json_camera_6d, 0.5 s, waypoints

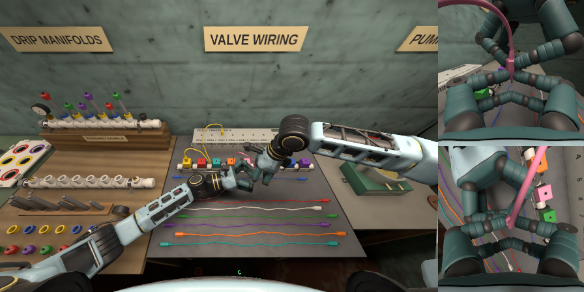R 140 94 522, -16 56 81, 33 -74 58, 6, tips 19 -11 107, 19 10 107, -19 5 106, -19 -4 106. L 139 97 536, 97 -22 3, 19 74 -65, 3, tips 19 10 109, 19 -9 109, -19 -4 107, -19 4 107. Base. Head 0 49. Camera 591, 0 -66 -75
{"right": {"position": [0.140, 0.094, 0.522], "rotation": [-0.929, -0.363, 0.067, 0.332, -0.744, 0.579], "gripper": 0.006, "thumb": [0.019, -0.011, 0.107], "index": [0.019, 0.010, 0.107], "middle": [-0.019, 0.005, 0.106], "ring": [-0.019, -0.004, 0.106]}, "left": {"position": [0.139, 0.097, 0.536], "rotation": [-0.122, -0.634, -0.763, 0.187, 0.741, -0.645], "gripper": 0.003, "thumb": [0.019, 0.010, 0.109], "index": [0.019, -0.009, 0.109], "middle": [-0.019, -0.004, 0.107], "ring": [-0.019, 0.004, 0.107]}, "base": [0.000, 0.000, 0.000], "head": [-0.001, 0.850]}

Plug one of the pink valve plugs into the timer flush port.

{"right": {"position": [0.140, 0.093, 0.521], "rotation": [-0.929, -0.363, 0.066, 0.332, -0.744, 0.580], "gripper": 0.000, "thumb": [0.019, 0.005, 0.093], "index": [0.019, -0.012, 0.083], "middle": [-0.019, -0.015, 0.083], "ring": [-0.019, 0.016, 0.083]}, "left": {"position": [0.139, 0.097, 0.537], "rotation": [-0.121, -0.634, -0.764, 0.187, 0.741, -0.645], "gripper": 0.023, "thumb": [0.019, 0.024, 0.110], "index": [0.019, -0.023, 0.109], "middle": [-0.019, -0.020, 0.109], "ring": [-0.019, 0.020, 0.109]}, "base": [0.000, 0.000, 0.000], "head": [-0.002, 0.850]}
